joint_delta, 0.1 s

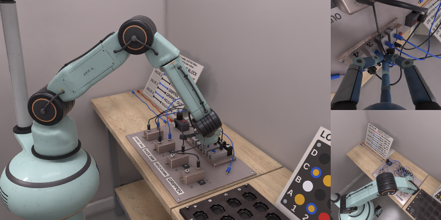R joints 43 44 102 70 56 -129, 499 -218 94, 54 52 -66, 62 29 73, 7, tips 0 -16 147, 9 4 147, -8 4 147. Torso joints 318. Camera -279 -1015 755, 53 73 -44, 81 -59 -2

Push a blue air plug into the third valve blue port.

R499502499500499501493t500501499i491493495m507494495
